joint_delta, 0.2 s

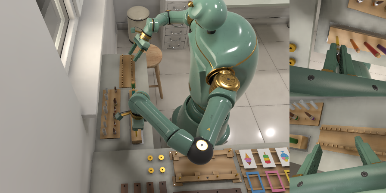R joints 43 54 -32 141 77 -95 -106, 480 -184 876, 57 34 -75, 34 -92 -16, 66. L joints 108 64 -93 118 -126 104 23, 487 290 875, 10 0 -99, 1 -100 0, 8. Torso joints 202. Base. Camera 483 788 1809, -4 -58 -81, -100 7 0

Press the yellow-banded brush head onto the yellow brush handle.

L483500497501492483511492 B500500500
